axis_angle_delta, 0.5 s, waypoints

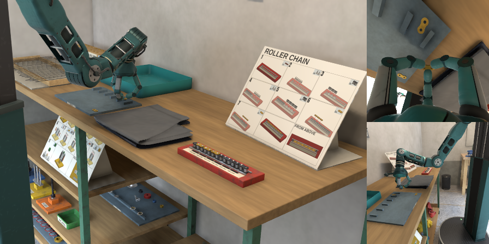R 546 39 42, 0 0 -100, -26 -96 0, 15, tips 0 -15 136, 13 8 136, -15 8 137. Base. Camera -835 -966 551, 83 45 -33, 49 -87 3

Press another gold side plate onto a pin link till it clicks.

position: -1.8 -19.4 1.5; rotation: 0.00 -0.01 -1.00 11.6; gripper: 0.0; thumb: 0.0 0.1 0.0; index: -0.1 0.0 -0.1; middle: 0.3 -0.2 -0.2
base: 0.0 0.0 0.0
